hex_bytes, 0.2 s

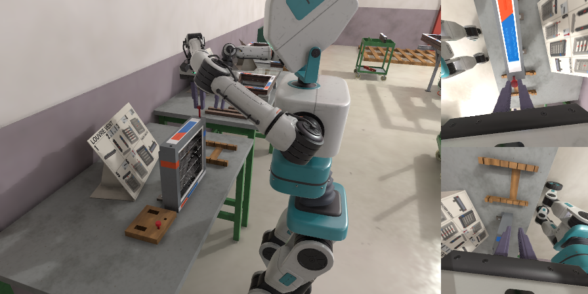R 5 491 1320, -15 88 -45, 95 0 -31, 20. L -78 435 1175, 4 99 14, -95 0 31, 18. Base. Camera 772, 1 47 88, 100 -2 0

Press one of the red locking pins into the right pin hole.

800800800800800800D75805800823800800800FFF800800800
